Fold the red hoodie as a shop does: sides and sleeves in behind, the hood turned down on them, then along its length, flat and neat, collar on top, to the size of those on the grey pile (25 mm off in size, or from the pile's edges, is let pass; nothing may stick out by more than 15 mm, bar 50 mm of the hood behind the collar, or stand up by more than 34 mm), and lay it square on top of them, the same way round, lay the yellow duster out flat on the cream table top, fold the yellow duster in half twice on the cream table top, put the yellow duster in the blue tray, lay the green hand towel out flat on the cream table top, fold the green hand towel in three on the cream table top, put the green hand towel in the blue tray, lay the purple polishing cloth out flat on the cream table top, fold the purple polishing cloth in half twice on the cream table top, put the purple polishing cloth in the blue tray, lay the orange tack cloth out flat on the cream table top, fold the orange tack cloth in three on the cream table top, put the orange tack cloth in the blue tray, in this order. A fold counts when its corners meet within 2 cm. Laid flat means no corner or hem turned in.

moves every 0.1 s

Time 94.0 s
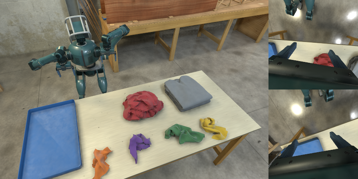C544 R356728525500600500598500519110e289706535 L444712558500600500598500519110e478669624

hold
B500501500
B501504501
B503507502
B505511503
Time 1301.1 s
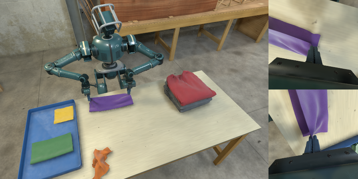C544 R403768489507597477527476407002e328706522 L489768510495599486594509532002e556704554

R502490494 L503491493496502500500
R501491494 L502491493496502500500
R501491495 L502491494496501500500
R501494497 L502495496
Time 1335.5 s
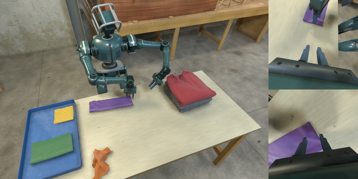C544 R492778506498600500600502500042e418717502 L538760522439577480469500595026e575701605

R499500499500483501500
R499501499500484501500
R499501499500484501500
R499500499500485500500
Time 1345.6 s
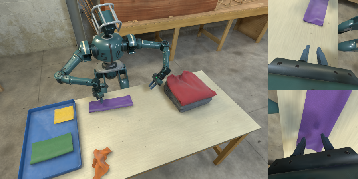C544 R427770489500600500570500429051e353714503 L538761522439577480469500595026e575701605

R528496506500485500500
R528495507500485500500
R528495507500485500500
R529496506500485500500
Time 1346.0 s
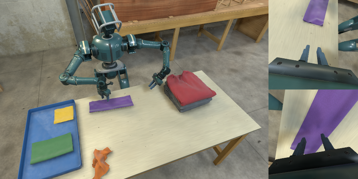C544 R440768492500600500585500447051e365714499 L538760522439577480469500595026e575700605

R529497506501484500500
R528496506501485499500
R527496506500485499489
R529500506500485500500
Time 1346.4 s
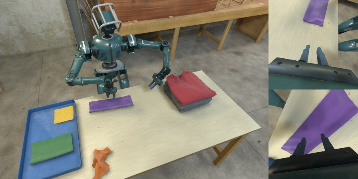C544 R451766494500600501594500466051e377714496 L538760522439577480469500595026e575700605

R531505506500485501500
R532507507500485501500
R533507508500485500500
R533506507499485500500
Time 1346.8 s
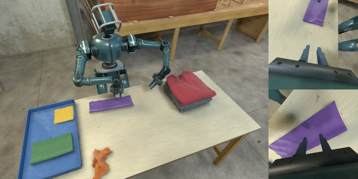C544 R466769498499600501600502492040e392715495 L538760522439577480469500595026e575701605

R532506507499485500500
R532506507500485500500
R532506507500485501500
R533506507500485501500
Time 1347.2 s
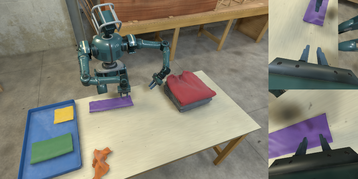C544 R481772501497600500599503516040e407715497 L538760522439577480469500595026e575700605

R533508507500486500500
R525517506500491500500
R516524505
R507516502499500499500
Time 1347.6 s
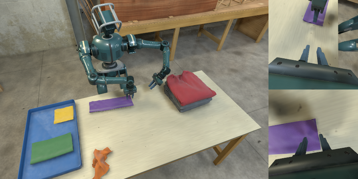C544 R492779504496600500596504529040e419717502 L538761522439577480469500595026e575701605

R502505501
hold
hold
R499503500
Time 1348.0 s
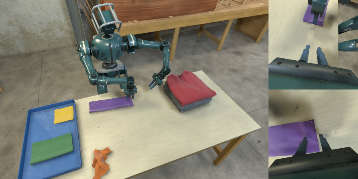C544 R492780505497600499596503529040e419718503 L538760522439577480469500595026e575701605

R498507500
R499509500
R499508500
hold
